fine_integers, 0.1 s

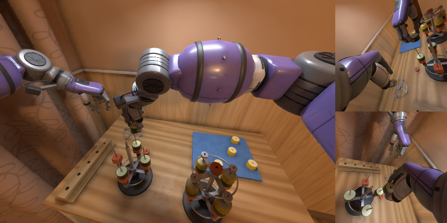R 425 108 262, 0 0 -100, 72 69 0, 29, tips 16 25 124, 24 69 125, 6 69 125, -10 43 56. L 524 261 261, 13 -10 -99, -36 92 -14, 10, tips 15 -29 124, 15 -65 125, 7 -43 74, -10 -40 66. Base. Camera 116 0 532, 82 0 -57, 0 -100 0
42495,10787,26205,-12378,-28849,64,2900,1551,2481,12404,2359,6886,12508,637,6877,12505,-998,4291,5584,52418,26108,26140,-5694,29719,-1834,956,1498,-2944,12428,1516,-6469,12545,654,-4332,7403,-984,-4034,6608,0,0,0

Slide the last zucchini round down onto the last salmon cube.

41295,14487,26205,-12126,-28957,65,1419,1533,3337,12227,2302,6498,12428,627,6308,12322,-1001,4294,5576,52406,26123,26130,-5694,29718,-1847,964,1508,-2860,12496,1522,-6481,12510,649,-4339,7421,-988,-4034,6553,3,5,2
